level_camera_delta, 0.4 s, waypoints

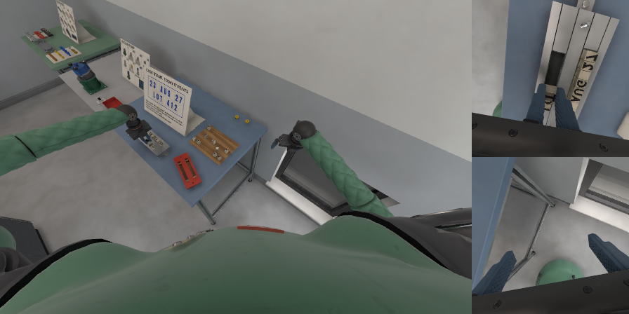R 256 691 482, -11 96 27, 99 13 -8, 110. L -520 739 568, 0 100 0, 65 0 76, 15. Base. Camera 798, 0 85 52, 100 0 0

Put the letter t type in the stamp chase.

R500500500500500499500 L504512498500500500495 B500500500
